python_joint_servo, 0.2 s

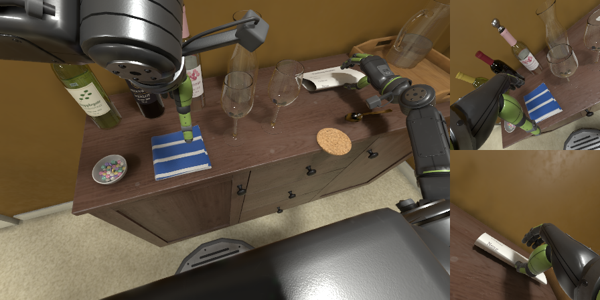R joints -1 50 26 83 92 -32 -45, 526 -576 65, 70 0 -72, 72 1 70, 44, tips 15 17 124, 21 77 126, 4 77 125, -12 77 122, -28 79 110. L joints 119 16 -88 121 83 -94 105, 361 -17 210, 0 0 -100, -100 0 0, 96, tips 15 12 123, 21 -106 124, 4 -106 125, -13 -107 122, -28 -104 102. Torso joints 317. Camera 89 -22 473, 53 -15 -83, -28 -96 0
right.servo_j([-0.019, 0.874, 0.450, 1.455, 1.606, -0.555, -0.790])
right.gripper.move(0.044)
right.move_thumb(0.015, 0.017, 0.124)
right.move_index(0.021, 0.077, 0.126)
right.move_middle(0.004, 0.077, 0.125)
right.move_ring(-0.012, 0.077, 0.122)
right.move_little(-0.028, 0.079, 0.110)
left.servo_j([2.074, 0.281, -1.531, 2.119, 1.455, -1.641, 1.834])
left.gripper.move(0.096)
left.move_thumb(0.015, 0.012, 0.123)
left.move_index(0.021, -0.106, 0.124)
left.move_middle(0.004, -0.106, 0.125)
left.move_ring(-0.013, -0.107, 0.122)
left.move_little(-0.028, -0.104, 0.102)
torso.move(0.317)

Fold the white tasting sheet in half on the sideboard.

right.servo_j([-0.143, 0.997, 0.478, 1.527, 1.533, -0.587, -0.564])
right.gripper.move(0.043)
right.move_index(0.021, 0.076, 0.126)
right.move_middle(0.004, 0.076, 0.125)
right.move_little(-0.028, 0.078, 0.110)
left.servo_j([2.075, 0.281, -1.531, 2.119, 1.455, -1.641, 1.833])
